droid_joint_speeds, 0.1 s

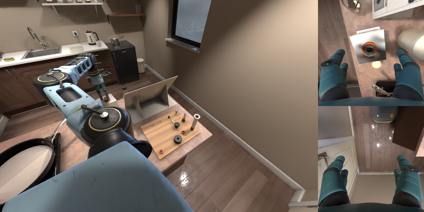R joints -31 147 32 94 -44 77 120, 485 -239 1285, 0 0 -100, 0 100 0, 112, tips 19 -66 131, 19 66 131, -19 66 131, -19 -66 131. L joints 86 119 -93 56 95 -85 23, 78 776 1128, 0 0 -100, -6 -100 0, 112, tips 19 65 131, 19 -65 131, -19 -65 131, -19 65 131. Torso joints 877. Base. Head 58 45. Camera 95 72 1580, 38 60 -71, 85 -53 0

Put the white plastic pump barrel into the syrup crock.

[-0.01, 0.00, -0.01, 0.01, -0.01, -0.02, 0.00, 0.00, 0.000, 0.000, 0.000, 0.000, 0.000, 0.000, 0.000, 0.000, 0.000, 0.000, 0.000, 0.000, -0.13, 0.35, 0.42, 0.82, -0.08, -0.27, 0.50, 0.07, 0.000, -0.012, 0.000, 0.000, 0.011, 0.001, 0.000, 0.000, 0.000, 0.000, 0.000, 0.000, 0.006, 0.000, 0.000, 0.00, 0.00, 0.00]
